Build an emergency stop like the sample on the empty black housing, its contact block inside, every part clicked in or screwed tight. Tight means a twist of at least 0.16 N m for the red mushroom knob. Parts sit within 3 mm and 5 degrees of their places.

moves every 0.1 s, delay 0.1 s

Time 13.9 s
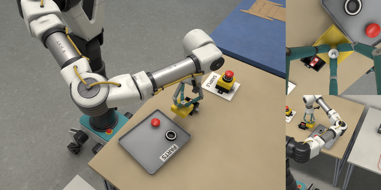C548 R548680406499600500410499543015t500487698i512507698m487508698e474617363

R527520536500494499500
R514518520
R505511509
R501505503500499499500
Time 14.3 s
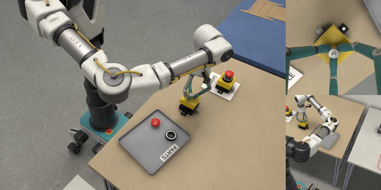C548 R557687417499600500407500537015t500487698i512508698m487508698e481619371

hold
hold
hold
R500502501501500501500
R500505501502500502500
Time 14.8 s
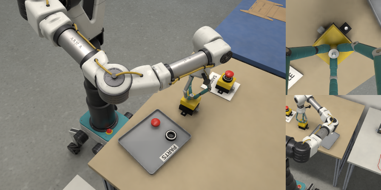C548 R557687417500600500407500536015t500487698i512508698m487508698e481619371

R500507501t500521492i468484484m533482483
R500507501501500502500
R500508501
R500509502
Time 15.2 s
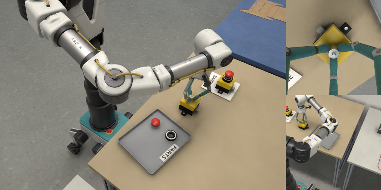C548 R557690417498600502407497536015t500487698i512508698m487508698e481621372

R500510502
R500511501
R500512501
R499510501
